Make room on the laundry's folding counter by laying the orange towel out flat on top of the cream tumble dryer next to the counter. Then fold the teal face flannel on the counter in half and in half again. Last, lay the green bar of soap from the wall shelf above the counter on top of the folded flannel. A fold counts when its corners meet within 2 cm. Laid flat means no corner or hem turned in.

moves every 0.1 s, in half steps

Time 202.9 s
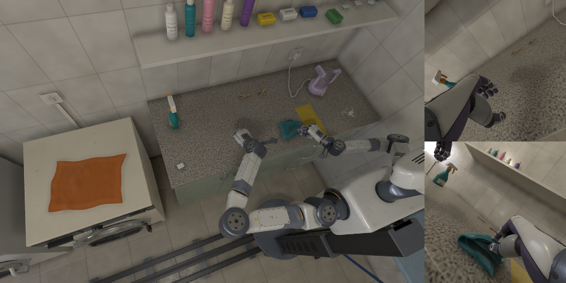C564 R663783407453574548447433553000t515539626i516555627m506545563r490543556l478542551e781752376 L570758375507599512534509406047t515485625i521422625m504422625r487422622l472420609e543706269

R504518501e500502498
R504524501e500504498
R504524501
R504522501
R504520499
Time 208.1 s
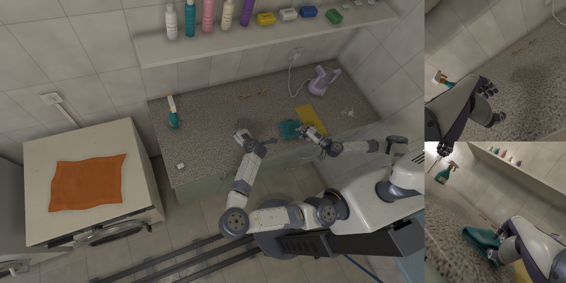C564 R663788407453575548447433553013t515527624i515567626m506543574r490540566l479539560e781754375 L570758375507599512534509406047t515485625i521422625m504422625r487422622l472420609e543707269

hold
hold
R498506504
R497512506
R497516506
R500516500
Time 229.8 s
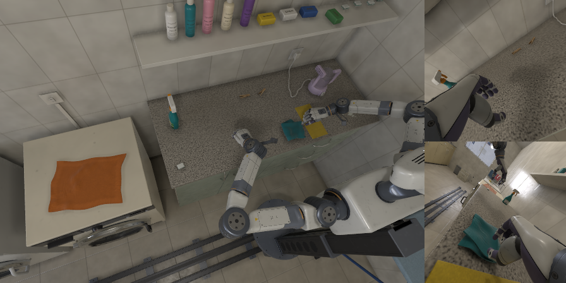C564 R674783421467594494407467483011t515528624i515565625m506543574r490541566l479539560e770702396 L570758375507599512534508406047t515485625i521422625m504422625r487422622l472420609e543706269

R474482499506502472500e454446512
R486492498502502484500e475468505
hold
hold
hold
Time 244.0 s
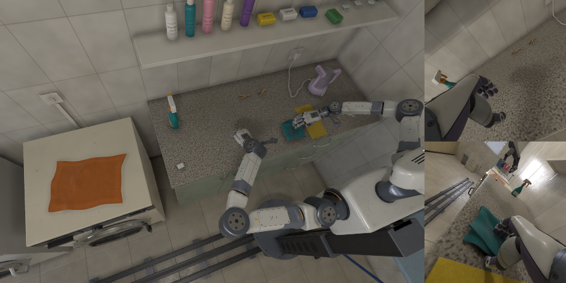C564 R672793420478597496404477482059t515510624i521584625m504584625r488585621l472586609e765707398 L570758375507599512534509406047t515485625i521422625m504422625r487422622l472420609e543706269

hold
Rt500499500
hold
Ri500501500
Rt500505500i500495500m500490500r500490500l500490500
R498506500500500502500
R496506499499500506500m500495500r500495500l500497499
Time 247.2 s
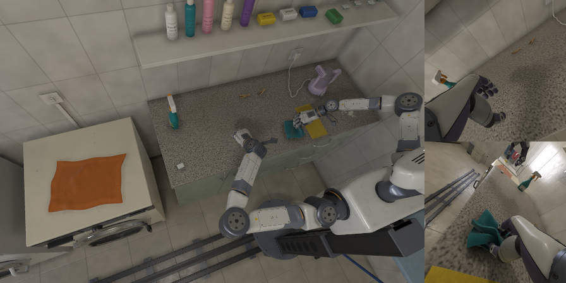C564 R668790419492600498402492480007t516539621i521561625m504561625r487559622l473558609e755697401 L570758375507599512534509406047t515485625i521422625m504422625r487422622l472420609e543706269

R481462493501492494500i499482494r500495499l500498500e492484499
R481464493501492494500t502523489m500490496l500498500e492486499
R488474496
Rt503524489i499482493m501489496r501497500l500498500
Rr501497500
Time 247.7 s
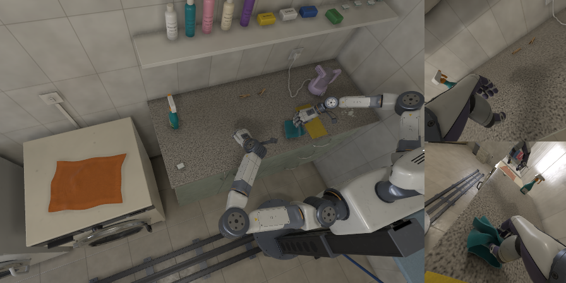C564 R666784418495600499403495476006t516539622i521560626m504559625r487556622l473556609e754694400 L570758375507599512534508406047t515485625i521422625m504422625r487422622l472420609e543706269

hold
Rt503525489i499481493r500497499
hold
R500504500500500498500t502522491i499483494m501491496r500498499l500501500
R504510501503502494500t500509497i499493497m500498498r500504500l499507500
R506516503504504488500t499493501i500503499m500506499r500511499l500510500e486492502
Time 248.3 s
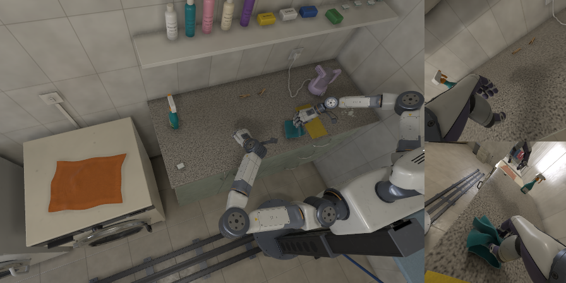C564 R666785418496600499403496476006t516539622i521561626m504559626r487555622l473555609e753694401 L570758375507599512534509406047t515485625i521422625m504422625r487422622l472420609e543706269

R508520503504504484500t499487502i500507500m500508500r501509499l500512500e481494504
R508520503502504486500t499485502i500507499m500507499r501509499e481496504
R506518503502504488500t499488501m500505500r500505500l500506500e484494502
R504510502t499496500i500502500m500501500e494500501
R504504501t500501500e504506501
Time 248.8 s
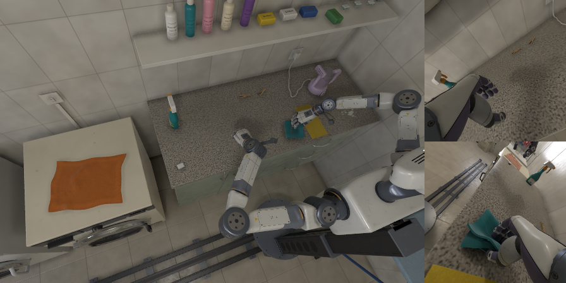C564 R668789419507600501402507480031t515523624i521569625m504569625r488568621l472570609e749693401 L570758375507599512534508406047t515485625i521422625m504422625r487422622l472420609e543706269

R506502501t500504500i500501500m500501500r500497500l500497500e510508499
R508500501t501508499i500498499m500499499r500496500e512510500
Rt501511498i500496499m500498499r500496500l500496500e512510500
R506498501t500508498e512510500
R504500501t500504499i500498500e510510499
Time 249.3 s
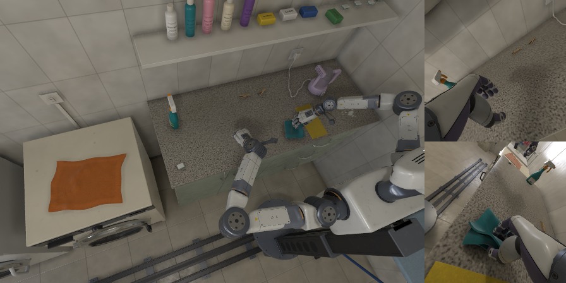C564 R669789419507600501402507479018t516533623i521566625m504567624r487564622l472566609e752695401 L570758375507599512534509406047t515485625i521422625m504422625r487422622l472420609e543706269

Rt500499500r500499500l500499500e508506499
Rt500498501i500501501m500500501
Rt500497501r500499500
Ri500501500r500499500l501499500
Rm500499500r500498500l501498500
hold
Rt500502500i500499500
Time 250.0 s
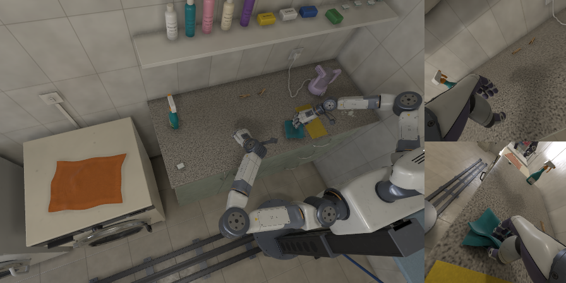C564 R669789420507600501402507480020t515531624i521567625m504566625r487562622l473563609e753696401 L570758375507599512534509406047t515485625i521422625m504422625r487422622l472420609e543706269

R498500500t501511497i500493499m500496499
R494500499t502522492i499488497m500494498e502506500
R492498499t503528488i499485495m500492497r500499500e504510501
R492498497i499487496m500493498r500498500l500498500e504510501
R494498499e502504500
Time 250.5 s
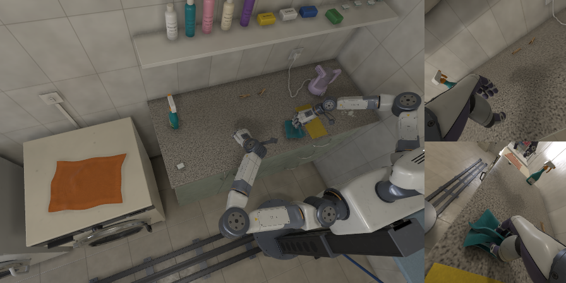C564 R668789419507600501402507480005t516542621i521562624m504561624r487560622l473562609e753697401 L570758375507599512534508406047t515485625i521422625m504422625r487422622l472420609e543706269

R494498497t503521490i500486495m500494498r500498500e496502501
R496498499t503522490i500485495m501493498r500498500l500498500e494498501
R496496499r500498500e498496500
R492486499500496500500i499484495r500498500l500498500e498496500
R484476496500494502500t502523489m500492497r500498500l500498500e496492499
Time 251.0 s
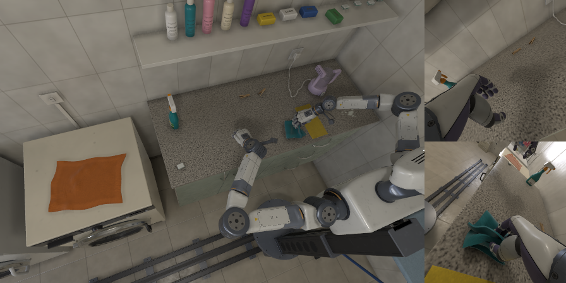C564 R667787419506600501403507478004t517542622i522562625m505560625r487558622l473560609e753697401 L570758375507599512534508406047t515485625i521422625m504422625r487422622l472420609e543706269

R481470493500492502500i498483494e496492499
R481472493500492502500m500491497r500498500
R488480496l500499500
Ri500482494
R500498500t503524488l500499500
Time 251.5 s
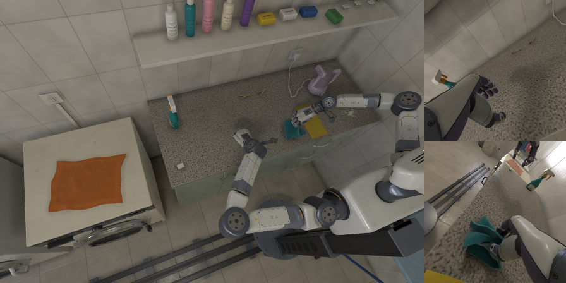C564 R664782418505600501404506474004t516542622i521562625m504559625r487556622l473558609e752696401 L570758375507599512534509406047t515485625i521422625m504422625r487422622l472420609e543706269

hold
Rt502525488i499482493m500491496r500499500l500499500
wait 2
R504508502500502500500t502521490i499485494m500493497r500501500l500501500
R509518505t500504497i499496498m500502499r500509501l499509501
R515526506500504500500t499484502i499509500m500512500r500513500l498516501
R517528506500504500500t498477502i499513500m500513500r500517500l500517500
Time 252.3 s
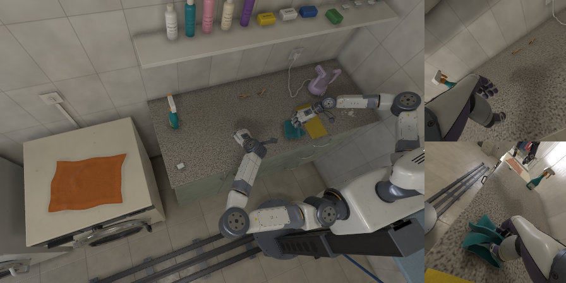C564 R665785419505600501403505475009t516539622i521563625m504563625r487562622l471565610e752697401 L570758375507599512534509406047t515485625i521422625m504422625r487422622l472420609e543706269

R516524504500504500500t499475502i500514500m500514500
R510518503t499486501i500508500m500507500r500508500l502507499
R506508503t500496500i500502500m500503500
R506502503t500501500i500499500
R506500503m500499500
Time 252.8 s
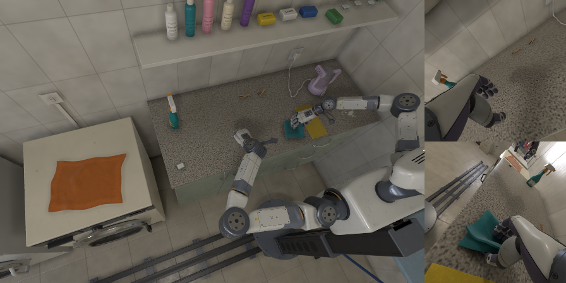C564 R668789419505600501403505477043t515518624i521576625m504576625r487575622l473577609e754699401 L570758375507599512534509406047t515485625i521422625m504422625r487422622l472420609e543706269

R506500501500502500500
R508500501
R508498501
R508498503
R508500503
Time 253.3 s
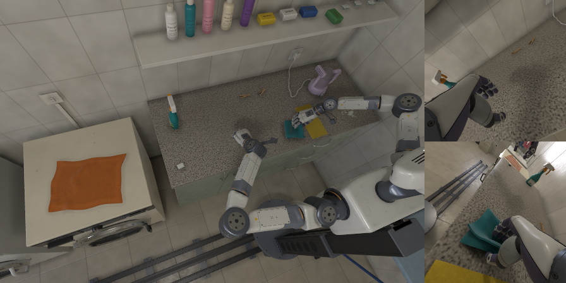C564 R669789420505600501403505478042t515518624i521575625m504575625r487575622l473578609e755699401 L570758375507599512534509406047t515485625i521422625m504422625r487422622l472420609e543706269

R506500503
R506500501
hold
hold
hold
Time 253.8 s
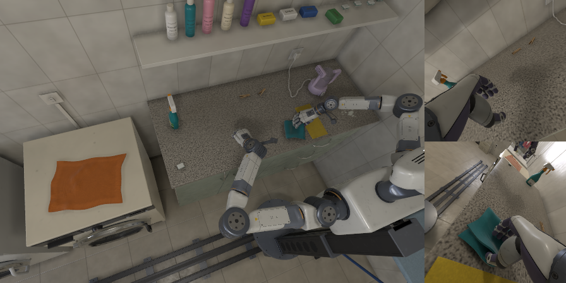C564 R670789420505600501403505478042t515518624i521575625m504575625r487575622l473578609e756699401 L570758375507599512534509406047t515485625i521422625m504422625r487422622l472420609e543706269

hold
R508502501499502508500t500498500i500502500m500503500r500503500l500502500
R516502502498506516500
R524506501495510522500
R526506501495512524500
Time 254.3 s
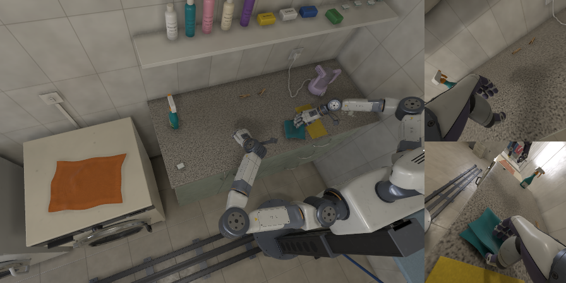C564 R673789420495600499402495482046t515517624i521577625m504578625r487578622l473579609e763703399 L570758375507599512534509406047t515485625i521422625m504422625r487422622l472420609e543706269

R522510501495510526500
R516510500497508524500
R508516499497506520500
R504516501498504518500
R502518500498502516500
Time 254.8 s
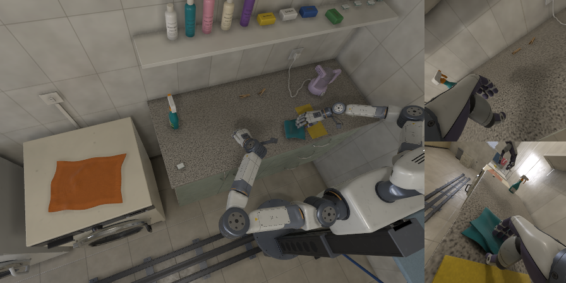C564 R675792420478598497403478488046t515517624i521577625m504578625r487578622l473579609e773714395 L570758375507599512534509406047t515485625i521422625m504422625r487422622l472420609e543706269

R502516500498502514500
R502510498499500510500
R500504500499500504500
hold
hold
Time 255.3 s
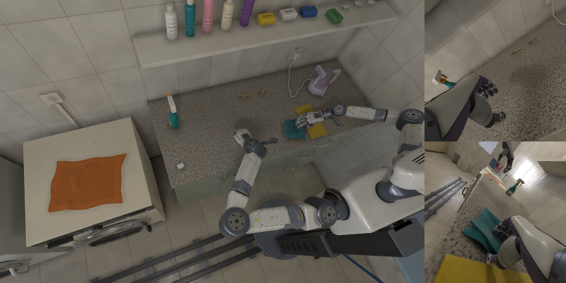C564 R675793420473596497404473488046t515517624i521577625m504578625r487578622l473579609e776718393 L570758375507599512534509406047t515485625i521422625m504422625r487422622l472420609e543706269

Rm501499500
Rt500505500i500495500m500495500r500494500l500496500
R496504499500500502500
R494504499i500495500r500494500l500496500
R492502499500500500500t500504500i500495500m500495500r500494500l500496500
R490498499501500492500t500504500i500495500r500494500l500496500
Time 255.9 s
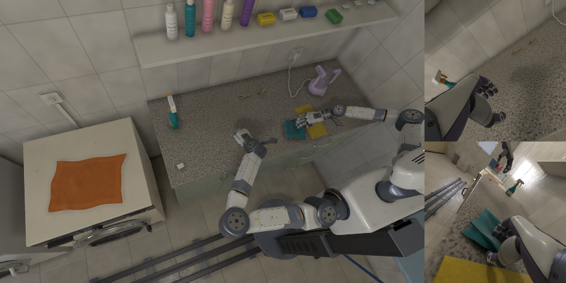C564 R674793420472596497405472489036t515521624i521572625m504573625r487571622l473575609e775719393 L570758375507599512534508406047t515485625i521422625m504422625r487422622l472420609e543706269

R488496498502500482500i500495500m500496500r500494500l500496500
R486492498502500472500t500504500i500495500m500495500r500494499l500495500
R484492496503500464500t500504500i500495500m500496500r500494499l500495500
R484492498505500462500t500504500i500495500m500496500r500494500l500495500
R486494498505500464500t500504500i500495500m500496500r500495500l500495500
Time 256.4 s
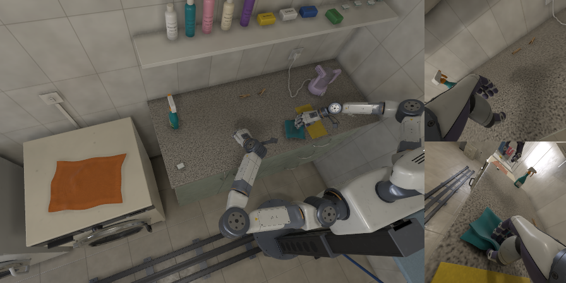C564 R672792420494600499401494488024t515526624i521565626m504565625r487562622l472567609e764704399 L570758375507599512534509406047t515485625i521422625m504422625r487422622l472420609e543706269

R490494499504500470500t500504500i500494500m500496501r500495500l500495500e438446514
R492496501503500480500t500505500i500494500m500496501r500494500l500495500e463472507
R494496501502500488500t500505500i500494500m500496501r500494500l500495500e479488503
R496496501501500494500t500505500i500493500m500495500r500494500l500495500
R496494499t500505500i500493500m500494500r500494500l500494500
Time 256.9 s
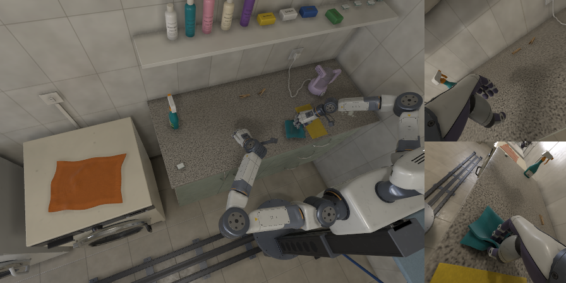C564 R671791420509600501401509488012t515531625i521558626m504559626r487554622l472560609e754697401 L570758375507599512534508406047t515485625i521422625m504422625r487422622l472420609e543706269

R498494500500500502500t500506500i500492499m500494500r500494500l500494500
R492488497500498500500t500507499i500491498m500494499r500494500l500494500
R482474496500494498500t500507499i500492498m500493499l500494500
R472462494501490494500t500504499i500494498m500493499l501495500
R469458494501488492500i499496499m500493499
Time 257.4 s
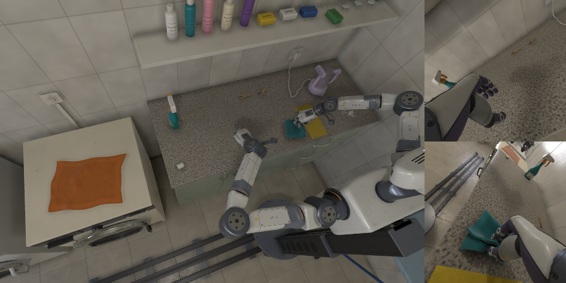C564 R668786419511599501402511485007t515531626i522552626m504553627r487548622l472551610e752694401 L570758375507599512534509406047t515485625i521422625m504422625r487422622l472420609e543706269

R474466495501492492500t500513497i499493498m501497498
Rt502527491i498488495m501494496
R496494499t504538484i498481491m501492494
Rt504539482i498479490m501489494
hold
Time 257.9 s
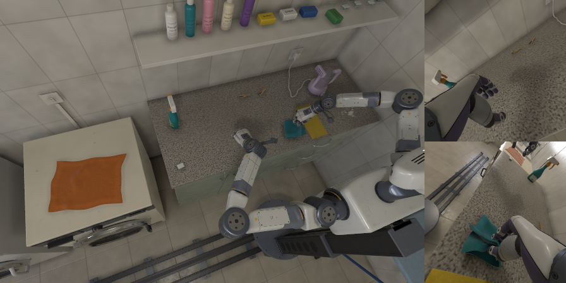C564 R665782418514599502403514482004t515533625i521552626m504552626r487547622l473549609e748691401 L570758375507599512534509406047t515485625i521422625m504422625r487422622l472420609e543706269

hold
hold
hold
Rt504537483m500490494
Rt503528488i499486494m500494496r500504500l499504500
Rt501511496i500503500m500504498r500507500l499510500
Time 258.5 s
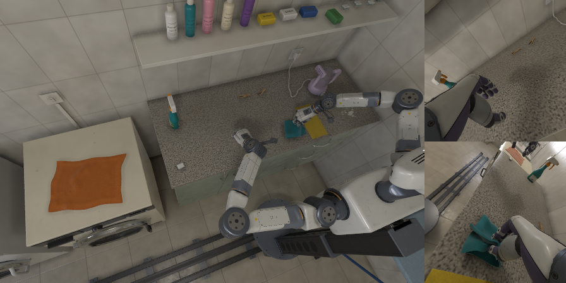C564 R665782418514599502403514482004t515533625i521552626m504553626r487548622l473550609e748691401 L570758375507599512534509406047t515485625i521422625m504422625r487422622l472420609e543706269

Rt500498499i500505498m500510499r500514499l498514500
Rt500496500i500509499m500510500r501511499l500513500
Rt500495500i500510498m500508500l501507500
Rt500496500i500510499m500503500r501505500l501504500
Rt500499500i500503500r500503500
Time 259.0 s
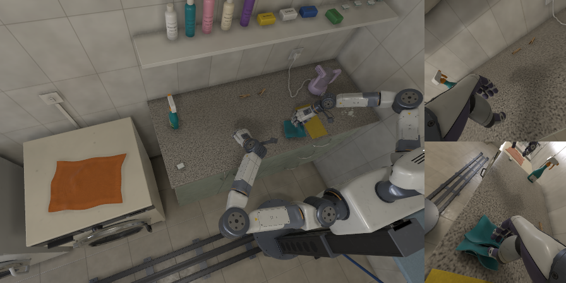C564 R665782418514599502403514482020t515530625i521565624m504565625r488562621l472565609e748691401 L570758375507599512534508406047t515485625i521422625m504422625r487422622l472420609e543706269

Ri500499501m500499500
Rt500501500
hold
Ri500499500
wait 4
R507502505499498510500t500492500i500508500m500508500r500508500l500509500 L529506510502504502500t500489500i500511500m500511500r500511500l500511500
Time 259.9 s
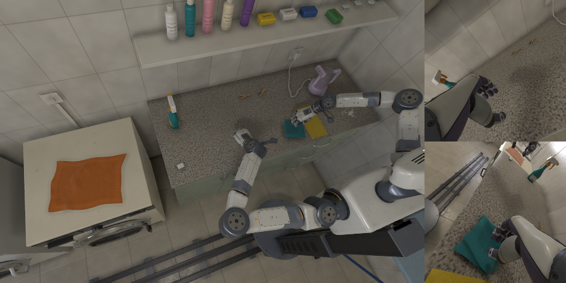C564 R665782418514599502403514482019t515530624i521563625m504564625r488564621l472566609e748691401 L570758375507599512534509406047t515485625i521422625m504422625r487422622l472420609e543706269

R517504510495498520500 L560512520504510502500t500491499i500504500m500502500r500505500l500505500
R528506516494498530500i500507500 L597518531505516505500t500496500i500503500m500503500r500504500
R534506518494498531500 L612520537505518505500t500496500i500505500m500505500r500504500l500504500
R534506518494498533500 L622522538505520505500t500491498i500507499m500505499e501482603
R532506518492500533500 L622524538505522505500t500496500i500504500m500504500e509484616
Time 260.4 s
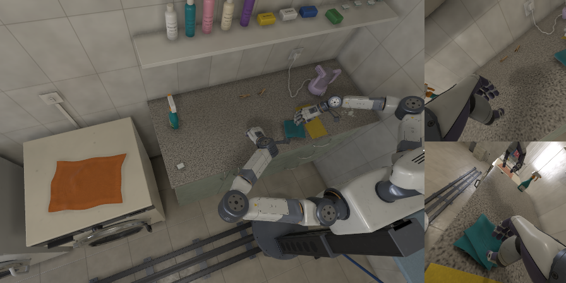C564 R669783421493600499402493480034t515522624i521571625m504572625r488572621l472575609e763703399 L591762382506599515522513403028t515474624i521432625m504431625r487431622l472429609e543703286

R530508516492500533500 L618524535507522505500t500492498i500503499m500502499e519492619
R528508516494500533500 L618524535508520503500t501485496i500508498m500504499e527498620
R526512515494498531500 L620524536508520503500t500497500i500502500m500501500
R522512515494500528500 L620524538507520505500t501493498i500504499m500502500
R521514513495500526500 L621528534511520505500t499511503i500495502m500499501
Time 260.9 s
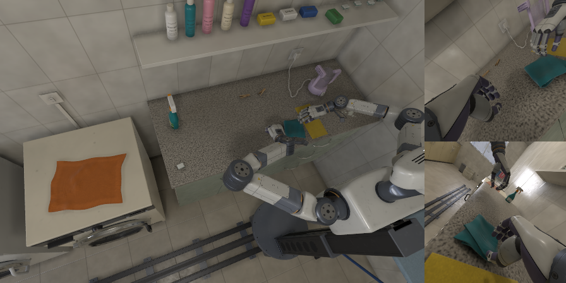C564 R675785425467594493408467480035t515522624i521572625m504572625r488572621l472575609e775719393 L619768391505598519504519402013t516464622i521437624m504434625r487433622l472431609e549703315

R519514512495500526500 L617534529516518504500e555542608
R517514510495500524500e509530489 L616540523522516501500e560556598
R515512508495500520500e508536487 L615548519528514500500e563572591
R509508505498500512500 L615554513532514500500e570588580
L612556510534512500500e576598568
